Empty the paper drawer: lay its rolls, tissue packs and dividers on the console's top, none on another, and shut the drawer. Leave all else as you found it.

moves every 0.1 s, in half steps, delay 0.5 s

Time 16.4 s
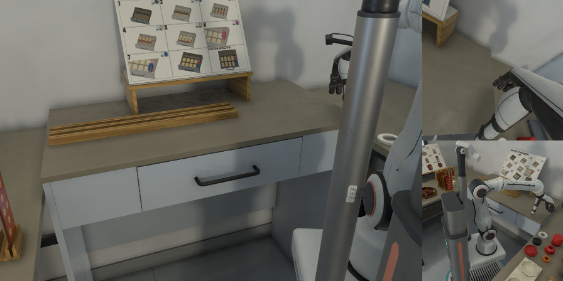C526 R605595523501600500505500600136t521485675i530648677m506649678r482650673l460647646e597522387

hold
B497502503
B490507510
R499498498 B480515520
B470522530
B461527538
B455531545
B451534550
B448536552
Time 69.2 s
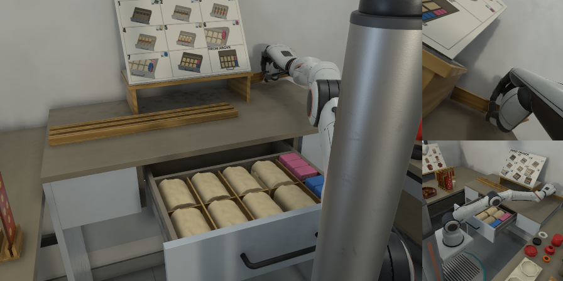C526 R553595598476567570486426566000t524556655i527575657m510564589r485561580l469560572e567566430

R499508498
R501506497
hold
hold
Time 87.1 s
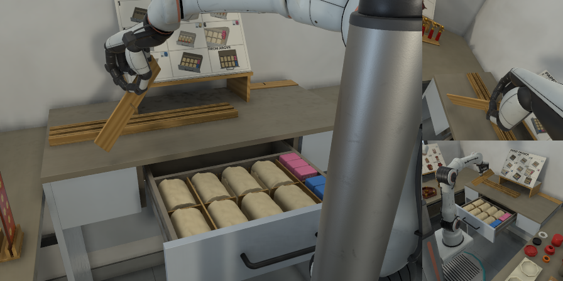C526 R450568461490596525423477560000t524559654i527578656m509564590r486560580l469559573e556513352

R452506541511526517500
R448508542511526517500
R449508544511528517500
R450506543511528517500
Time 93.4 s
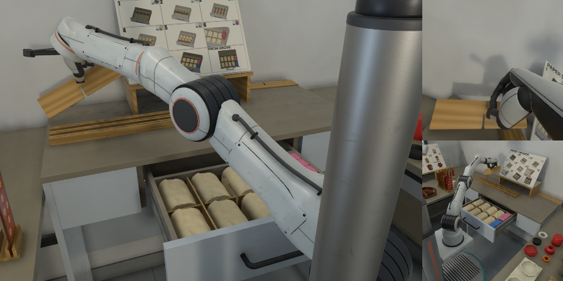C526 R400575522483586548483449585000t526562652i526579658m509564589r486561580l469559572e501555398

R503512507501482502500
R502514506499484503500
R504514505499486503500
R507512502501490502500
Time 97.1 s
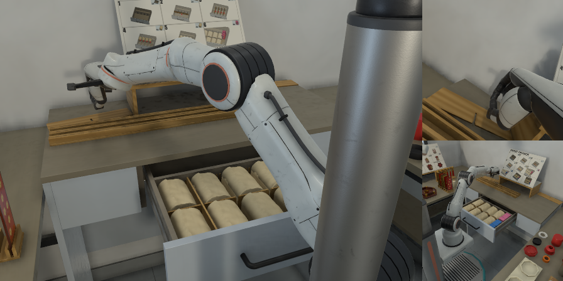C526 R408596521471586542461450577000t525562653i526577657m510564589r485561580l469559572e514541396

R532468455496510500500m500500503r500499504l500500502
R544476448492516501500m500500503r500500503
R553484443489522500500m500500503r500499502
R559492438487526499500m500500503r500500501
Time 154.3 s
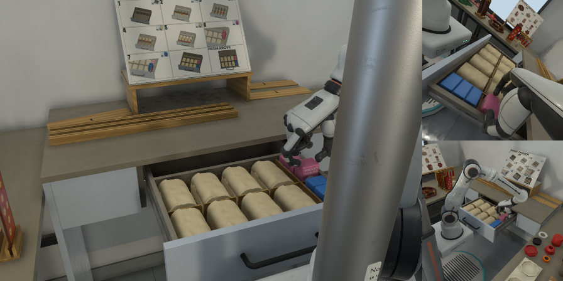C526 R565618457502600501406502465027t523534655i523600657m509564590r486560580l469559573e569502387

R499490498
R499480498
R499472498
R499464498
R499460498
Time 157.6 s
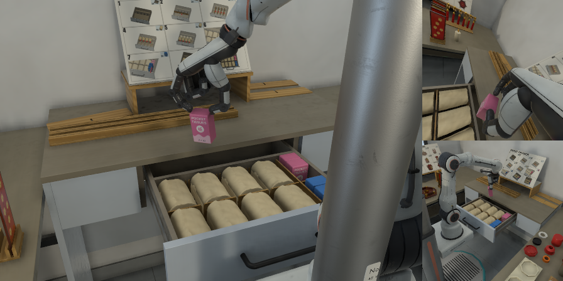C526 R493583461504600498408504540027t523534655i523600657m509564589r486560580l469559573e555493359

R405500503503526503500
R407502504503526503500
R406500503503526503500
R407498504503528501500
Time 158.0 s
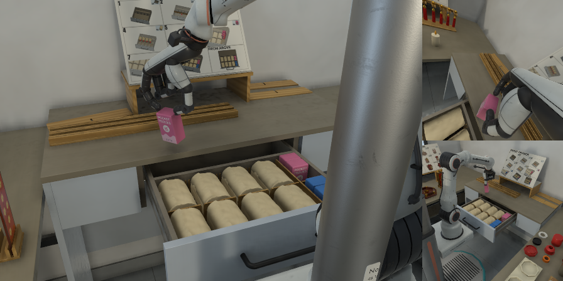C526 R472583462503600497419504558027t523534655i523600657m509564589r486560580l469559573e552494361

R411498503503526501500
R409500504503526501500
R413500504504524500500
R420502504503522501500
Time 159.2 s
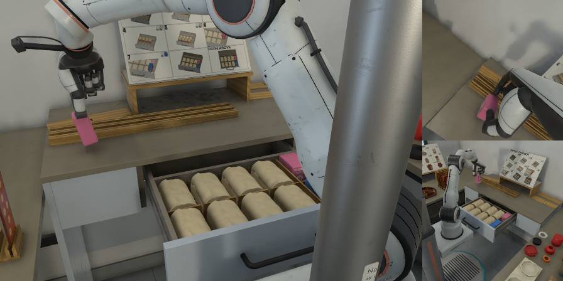C526 R415585466501600498460503592027t523534655i523600657m509564589r486560580l469559573e518508378

hold
R500498500
hold
hold
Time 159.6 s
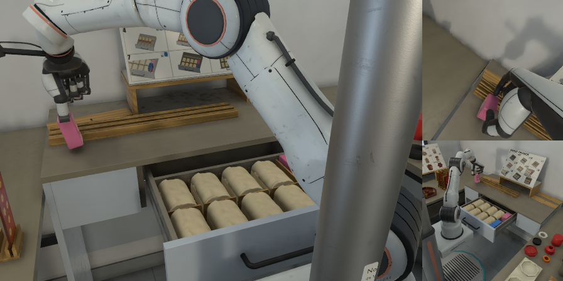C526 R405588466501600498464503593027t523534655i523600657m509564589r486560580l469559573e509515382

hold
hold
R504496500t499507498r499501499
R506494500
hold
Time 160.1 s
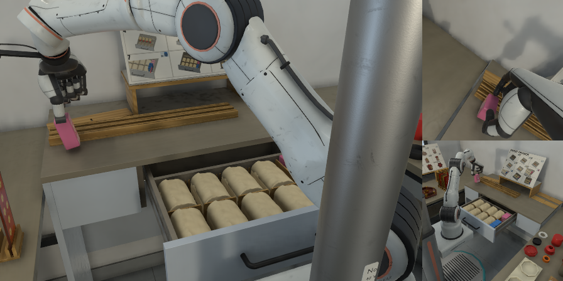C526 R404588467501600498465502594027t523534655i523600657m509564589r486560580l469559573e507517382

hold
R502498499
hold
R504500499498500505500
R505504502494500513500
R508506503494500517500
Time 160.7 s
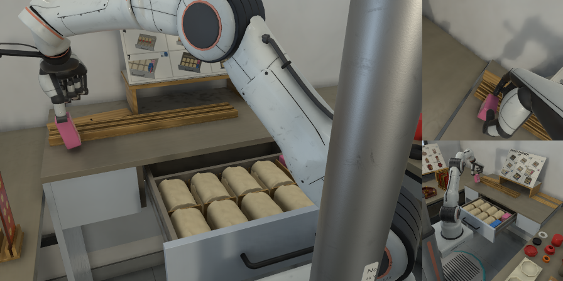C526 R404588467501600498465502594027t522534655i523600657m509564589r485561579l469560572e508517382

R508508503493500520500
R507506502495500515500
R507500502498500507500
hold
hold
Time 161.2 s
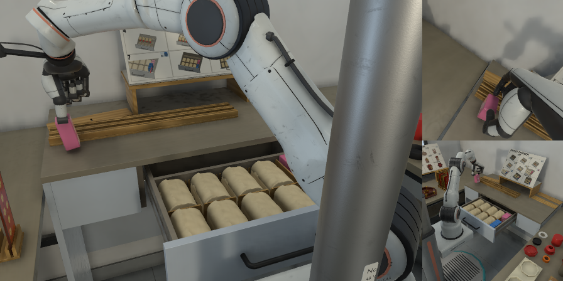C526 R404589467495600496465502594027t522534655i523600657m509564589r485561579l469560572e509516382

hold
R502498499
R501500497
R501504497
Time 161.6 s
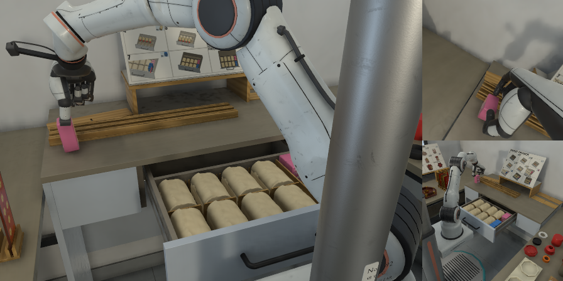C526 R405590468487599493464502593027t522534655i523600657m509564589r485561579l469560572e513513382

R501506497499500503500
R502496499500500500500
hold
R502496499500500500500
R504498499
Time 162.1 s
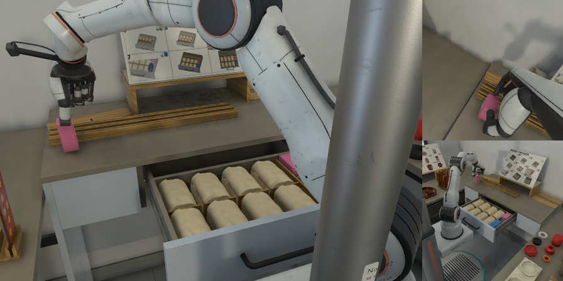C526 R405590468487599493465502593027t522534655i523600657m509564589r485561579l469560572e513513382

hold
hold
Rt501504499i501496499
R502494499t499500500i500499500
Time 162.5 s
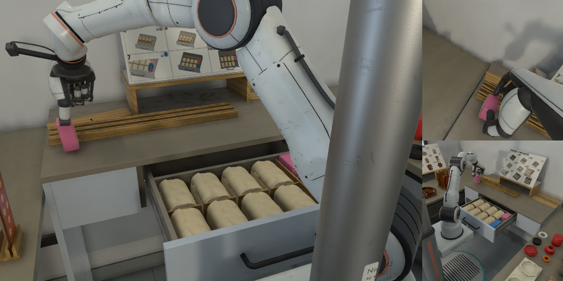C526 R404590468487599493465502593027t522534655i523599657m509564589r485561579l469560572e513513382

R502490499t500499500i500501500
R503486497t500498500i500502500
R503480497t500497500i499503501
R502474499t497494507i498506508m500499505r500499502l500499502
R500462500t498495508i498505509m500498510r500497509l501497507
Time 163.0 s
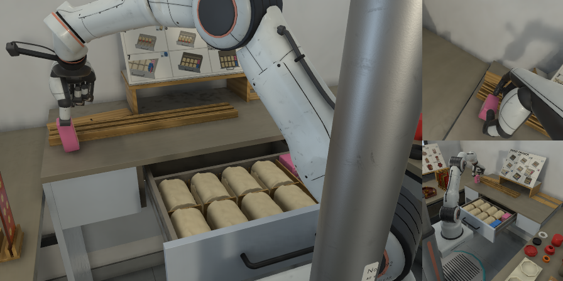C526 R405590468487599493465502594027t522534655i523600657m509564589r485561579l469560572e513513382

R499454498t499498506i499503506m500498511r500498506l501498505
R501466497t501499503m500500508r501496506l501498507
Rm500500506r501498505l501499506
Rr500498504l501498504
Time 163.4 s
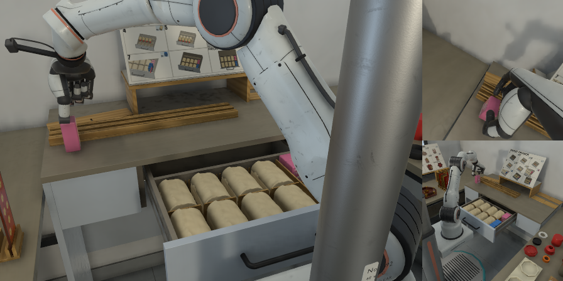C526 R405588467486599493465502594030t522532655i523601657m509564589r485561579l469560572e513512382

Rt501500500r500500503l500500502
R504496499t501502495i501497495m500500501r500501503l500500501
R512496497500504500500t501503499i501497499m500499500
R525498497500508500500t500501497i500499497m500500501
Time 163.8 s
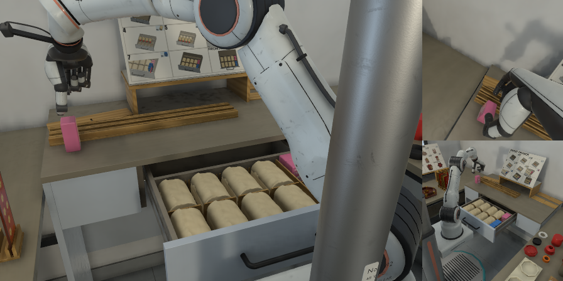C526 R404580467486599493465501594036t520527664i521607666m509562601r486558587l469557579e514512381

R542500492501512497500i500500498
R559500487502518495500t500500498
R575498483504524494500
R586498483505526491500
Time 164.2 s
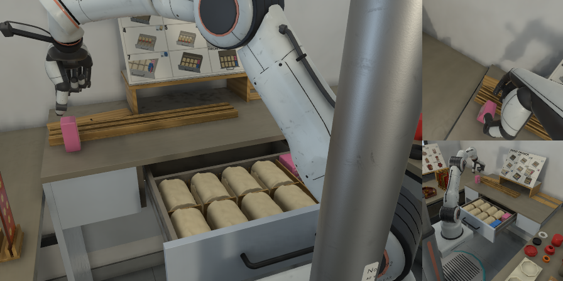C526 R404580467487599493465502594035t522528663i522605665m509562605r486556592l470555584e514512381

R588498484503528492500
R591498485503528492500
R592498487504528490500
R590498488503528490500
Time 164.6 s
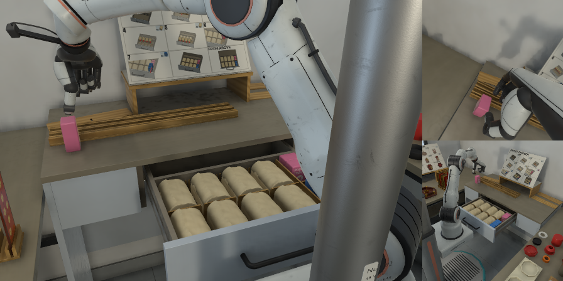C526 R412581466487599495474501596033t522529660i522604661m509562606r486557594l470555584e518508378

R590500488503528490500
R593504489503528492500
R595510490502528493500
R597514494502528495500
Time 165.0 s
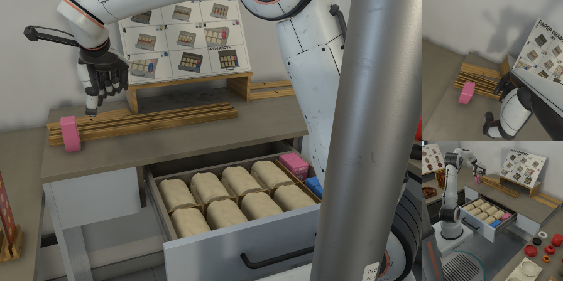C526 R431581463490600501494499600033t522529660i522604661m509562606r486557594l470555584e528501370

R598518502503528497500
R602520507502530499500
R601518510502530499500
R601516510502528499500
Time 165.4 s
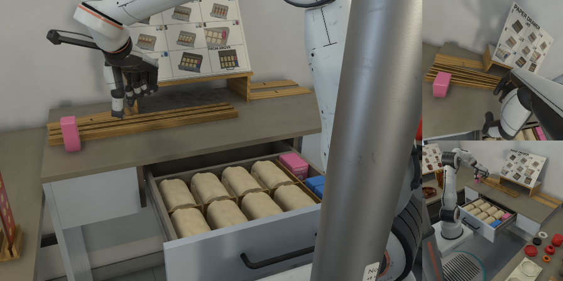C526 R451581461495600505515496599033t522529660i522604661m509562606r486557594l470555584e537497365

R602516507502528499500
R601516505502528499500
R598516504502528499500
R600516501502528499500
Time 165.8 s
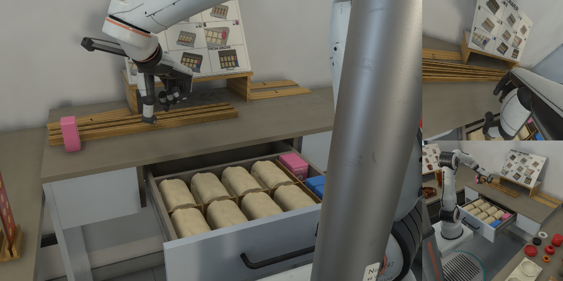C526 R472585461497600508536494593033t522529660i522604661m509562606r486557594l470555584e544495360

R600514503504528499500
R598516504504528499500
R597518505502530499500
R595520506502530499500
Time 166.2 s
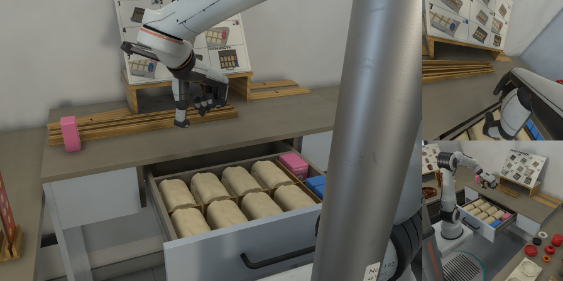C526 R494589463497599510554493584033t522529660i522604661m509562606r486557594l470555584e551493356

R599520506504530499500
R601522505504528499500
R598524504504526499500
R593530502502526499500
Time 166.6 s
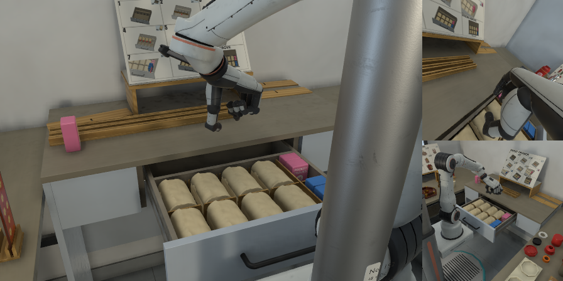C526 R515592464498599512570493571033t522529660i522604661m509562606r486557594l470555584e555493353

R582536502503522501500
R570544502504518500500
R559546502504514499500
R548548502502510499500
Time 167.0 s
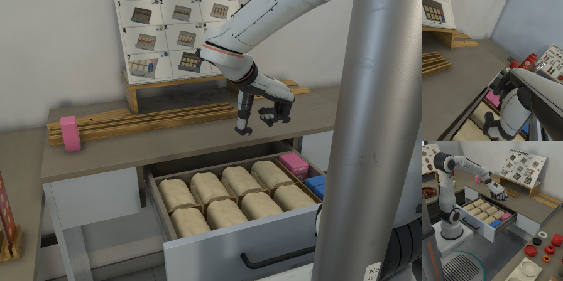C526 R537597465500599514584492554033t522529660i522604661m509562606r486557594l470555584e557493352

R536544503502506499500
R522540502502504499500
R509532501
R503524501
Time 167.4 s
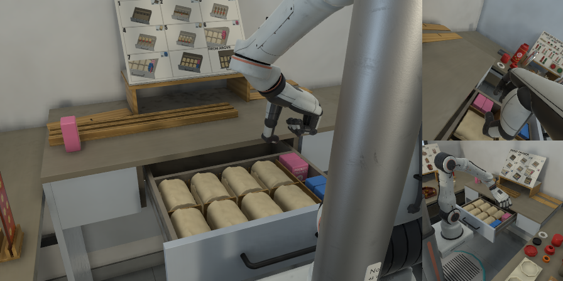C526 R554605466500599516591493540033t522529660i522604661m509562606r486557594l470555584e557493354

R502516499
R502508499
hold
hold
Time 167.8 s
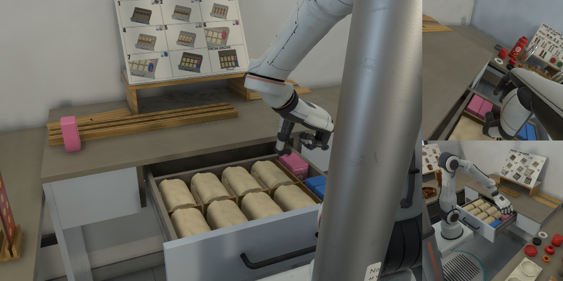C526 R562615467500599517593494535033t522529660i522604661m509562606r486557594l470555584e555493359

hold
hold
hold
R500500500
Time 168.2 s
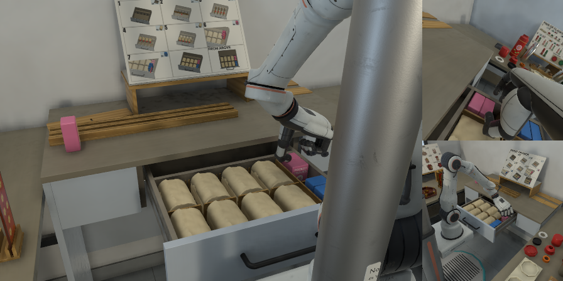C526 R563619467501599517593493535033t522529660i522604661m509562606r486557594l470555584e555494362

hold
R500500500
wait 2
R499502498
R497506499
R497510499499500498500
R497510499
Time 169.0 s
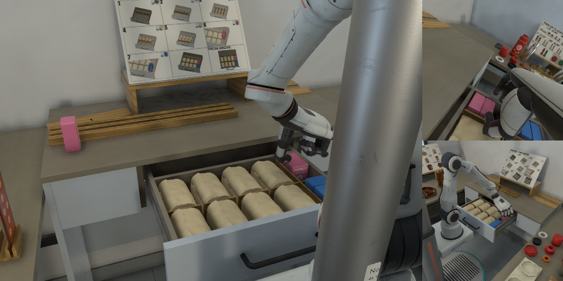C526 R563619467501598517594493535033t522529660i522604661m509562606r486557594l470555584e554494362

R497508499
R497506499
R499506498
R501506497
R502504499
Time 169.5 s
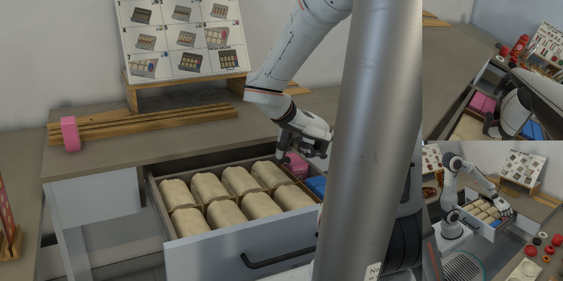C526 R562621467502599517593492535033t522529660i522604661m509562606r486557594l470555584e554494364

R502504499
R502506499
R502506499
R500504500
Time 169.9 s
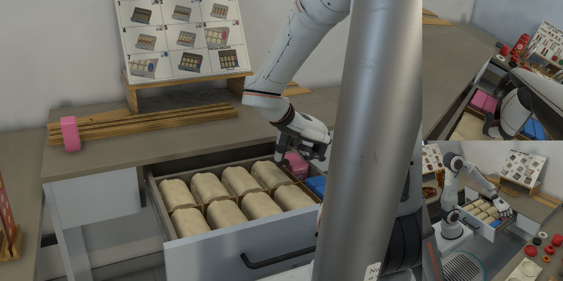C526 R562623467502599517593492535033t522529660i522604661m509562606r486557594l470555584e553494365

R499506498
hold
R500498500
Ri500499501
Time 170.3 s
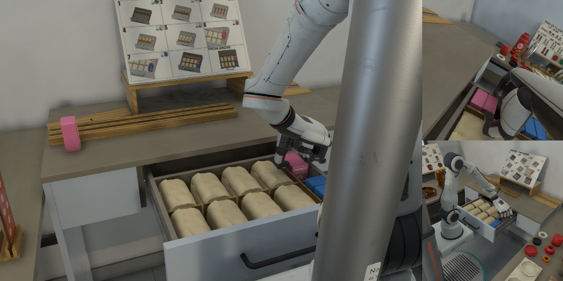C526 R562624467502599517593492535033t522529660i522604661m509562606r486557594l470555584e553495366

R502500499
hold
hold
hold
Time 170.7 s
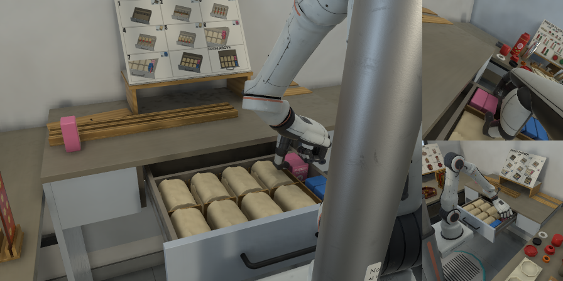C526 R562624467502598517593492535033t522529660i522604661m509562606r486557594l470555584e553495367

R499502498t501502497i500499497
R498504501499502503500t500502500i500498500m500500499
R498506501t501505499i501496499m500500496r500501497l501501498
R500506500t501507499i501494499m500499495r500500496l501501496
Rm500500495r500500496
Rt500502499i500498500m500500495r500500496l500500496
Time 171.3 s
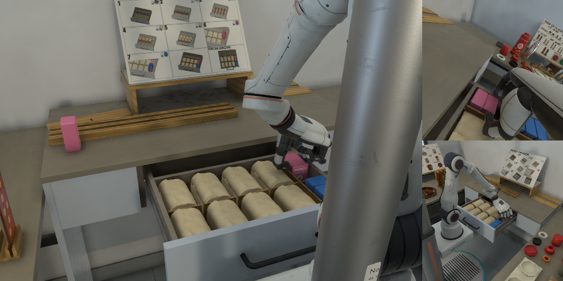C526 R562624467502599517593492535032t522529660i522603661m509562606r486557594l470555584e553495366

Rm500500496r500500496l500500497
Ri500499500m500500496r499501496l500501497
Rm500501496l500501497
Rr499502498
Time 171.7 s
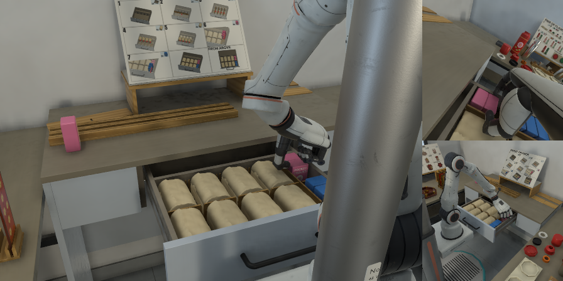C526 R562625467501599517594493534027t523533658i523600659m509561602r486557590l470556581e553495367

Rt500503498i500498499r500502498
Rm500500499
Rm500500499r500501498l500501499
Rt501502499
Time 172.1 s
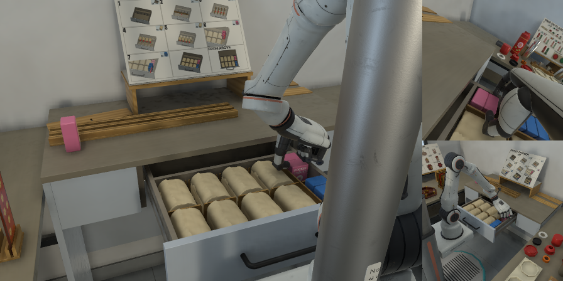C526 R562625467501599517594493534028t522532658i523600659m509562596r486558585l470557577e553495367

hold
R500504500m500500501r500500501l501499501
Rt500503499
Rm500500502
Rr500500501l501500501
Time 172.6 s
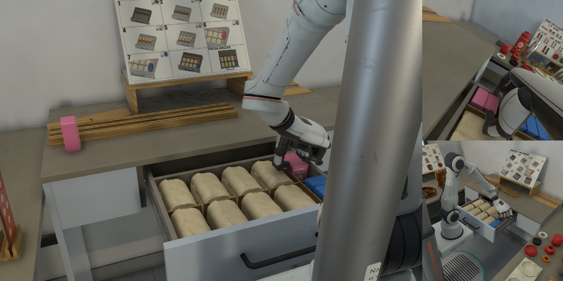C526 R562625467501599517594493534028t522532657i523600658m509563593r486560583l469558575e553495367

hold
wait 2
R502498499
hold
R502498499
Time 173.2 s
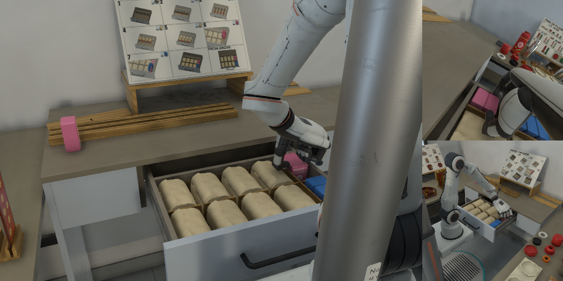C526 R562625467501599517594493534028t523532657i523600657m509563595r486560584l470558576e553495368

R502496499500498500500
R502494499t500503499i500497499m500500499r500500499
R501492497l500500499
R499486498
R500480500
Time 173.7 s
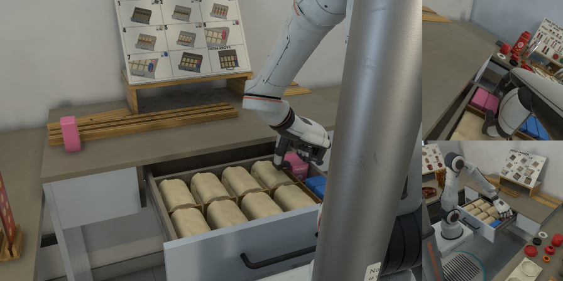C526 R562625467501599517594493534028t523532657i523600658m509563595r486560584l470558576e553495367

R500478500t500503499i501496498m500500498r499501498l500501499
R502478499t500504499m500501497l500501498
R502480499m500501497r500501497
R500480500t501506497i501494497m500501498l500501498
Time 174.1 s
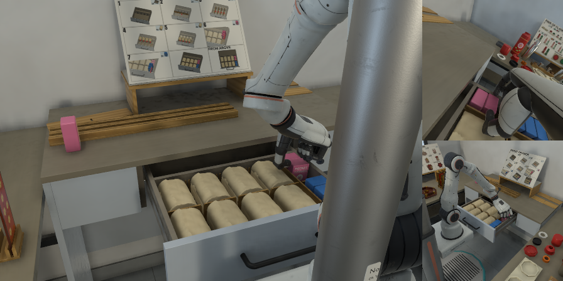C526 R562624467501599516594493535027t523533656i523600658m509563594r486559584l470558576e553495366

R499488498m500500498r500501498
hold
hold
hold
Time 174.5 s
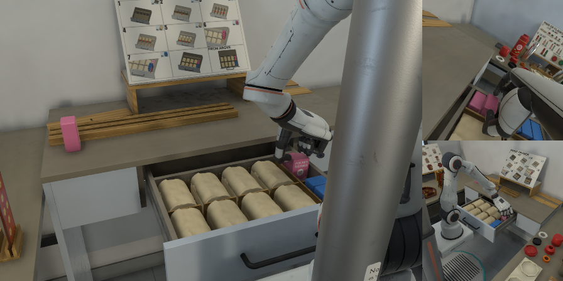C526 R562619467501599517594493535027t523533656i524600657m509563592r485560582l469559574e554494363

R502496499
R502490499
R500480500
R500472500
R500466500
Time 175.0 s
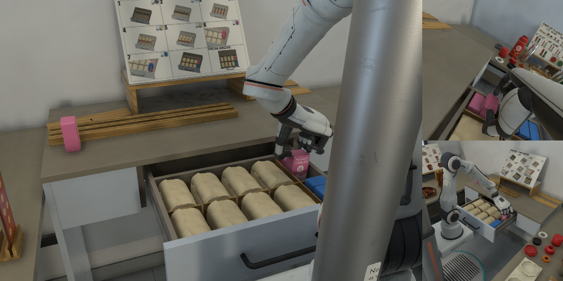C526 R562617467501599517593493535027t523533655i524600657m509564589r486561580l469559573e555494362

R500462500
R498458501498498501500
R496456501498496501500
R496448500500494500500
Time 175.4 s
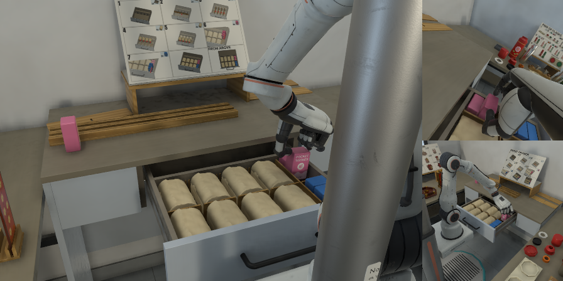C526 R562615467501599517594493535027t523533655i524600657m509564589r486561580l469559573e555494360

R493444498500492500500
R488440498500488500500t500505499
R484440498500486500500
R477444496500486500500
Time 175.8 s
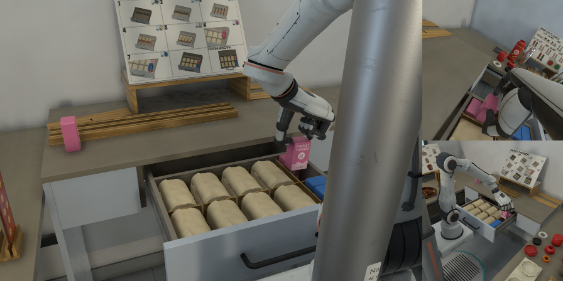C526 R562606467501599516593493536027t523533655i524600657m509564589r486561580l469559573e556493355

R465452499500482500500
R449468501500478500500
R432480503498474501500
R416490505498472501500
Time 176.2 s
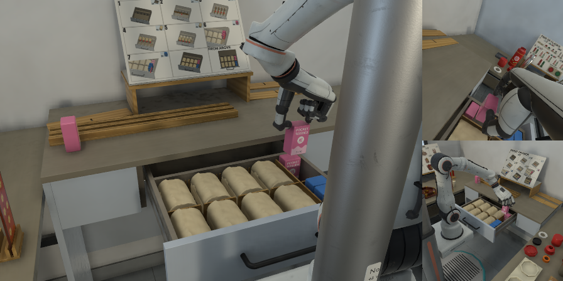C526 R559594467500599516590493543027t523533655i524600657m509564589r486561580l469559573e559493348

R407496509501470502500
R402500509501468502500
R402500507499468503500
R403500506499468503500
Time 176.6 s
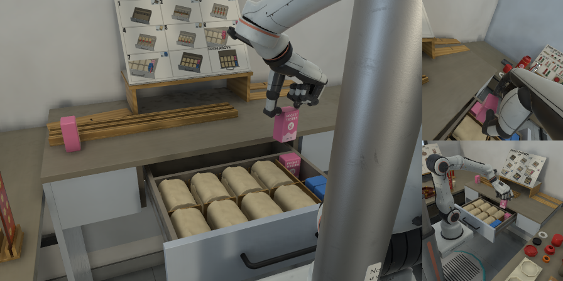C526 R550585467498599516583493556027t523533655i524600657m509564589r486561580l469559573e561493342

R403500504501466504500
R405500503501468504500
R405500505500468504500
R403500506499466503500
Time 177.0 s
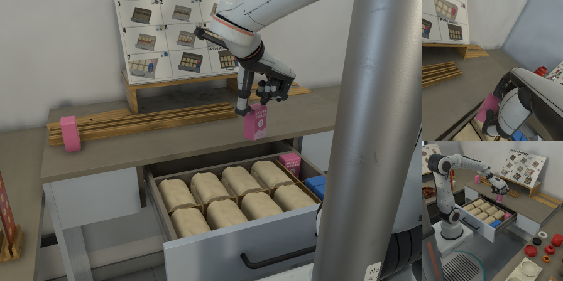C526 R529584469495599515568492573027t523533655i524600657m509564589r486561580l469559573e561493344

R405500505499468503500
R401498505501468504500
R401498505501468504500
R402498507500468504500
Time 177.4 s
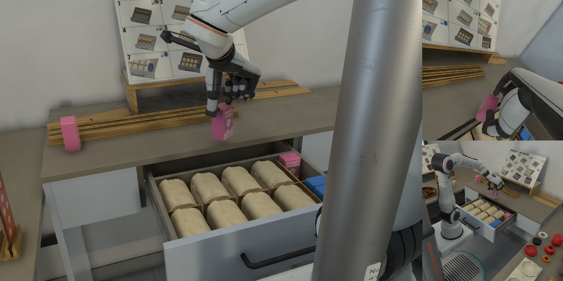C526 R507584470492599513548492587027t523533655i524600657m509564589r486561580l469559573e559493349

R405498510500468504500
R405498510501468504500
R405498510501468504500
R402500509501468504500
